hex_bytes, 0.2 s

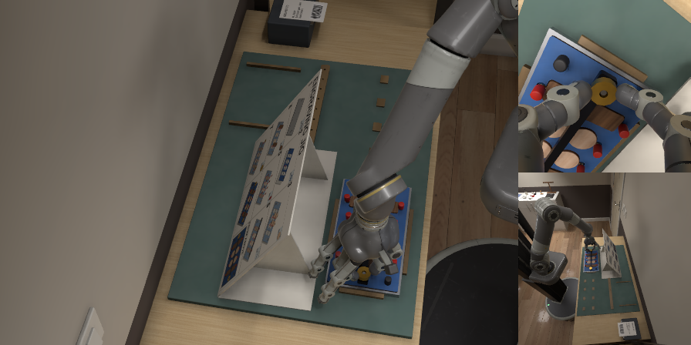R 151 1420 869, -2 100 -1, -95 -2 -31, 22, tips 0 -24 176, 30 97 176, 0 21 178, -30 95 176. Base. Camera 1487, -3 78 62, 100 4 0

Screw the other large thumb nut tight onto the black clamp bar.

8018027FC80180D594D628007D280380080080080083A806800800800800800800
